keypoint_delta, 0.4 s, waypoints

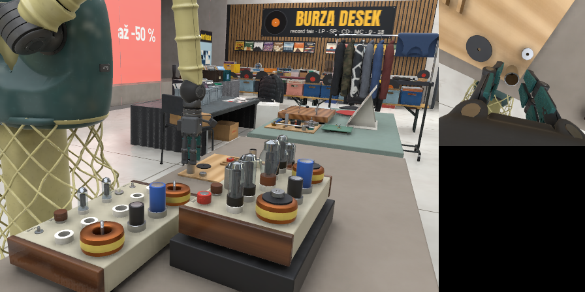R -85 343 1163, 0 100 0, -19 0 -98, 43. Base. Camera 409, 1 25 97, 100 -4 0

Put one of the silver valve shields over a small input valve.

R499519500501499501501499501 B500500500
